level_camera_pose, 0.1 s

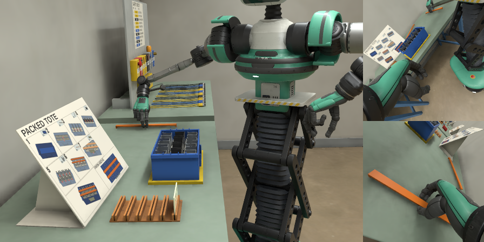R -199 489 1849, 0 100 1, -6 1 -100, 25, tips 15 28 125, 24 68 125, 6 67 125, -10 41 66, -21 39 60. L 407 337 1101, -1 100 4, 88 3 -48, 23, tips 15 -28 124, 24 -66 125, 6 -66 125, -10 -40 66, -21 -39 59. Base. Camera 507, -1 25 97, 100 4 0
R450622712500600501494501400025t500500500i500500500m500500500r500500500l500500500 L602584525499600504588503452023t500500500i500500500m500500500r500500500l500500500 B500500500

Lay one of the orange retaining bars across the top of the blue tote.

R450622712500600500494500400017t500505500i500496500m500496500l500500499 Lr500500499
